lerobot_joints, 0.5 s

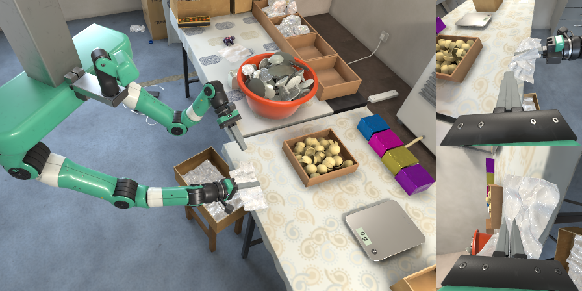R joints -26 48 51 -138 35 46, 589 187 764, 63 72 -29, -19 -22 -96, 2. L joints 28 37 113 -136 105 -25, 493 275 833, 73 -37 -57, -45 -89 0, 0. Torso joints 12. Base. Camera 739 -449 1768, -28 57 -77, 89 46 2
{"right_j1.pos": -25.7, "right_j2.pos": 47.9, "right_j3.pos": 51.2, "right_j4.pos": -137.9, "right_j5.pos": 34.7, "right_j6.pos": 46.4, "right_grip.pos": 3, "left_j1.pos": 27.8, "left_j2.pos": 37.0, "left_j3.pos": 112.8, "left_j4.pos": -136.2, "left_j5.pos": 104.9, "left_j6.pos": -25.2, "left_grip.pos": 0, "t1.pos": 12.5, "forward.pos": 0.0, "left.pos": 0.0, "turn_left.pos": 0.0}

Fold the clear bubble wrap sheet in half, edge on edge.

{"right_j1.pos": -26.4, "right_j2.pos": 48.9, "right_j3.pos": 38.8, "right_j4.pos": -106.1, "right_j5.pos": 21.2, "right_j6.pos": 14.2, "right_grip.pos": 2, "left_j1.pos": 27.8, "left_j2.pos": 37.0, "left_j3.pos": 112.8, "left_j4.pos": -136.1, "left_j5.pos": 104.9, "left_j6.pos": -25.3, "left_grip.pos": 0, "t1.pos": 12.5, "forward.pos": 0.0, "left.pos": 0.0, "turn_left.pos": 0.0}
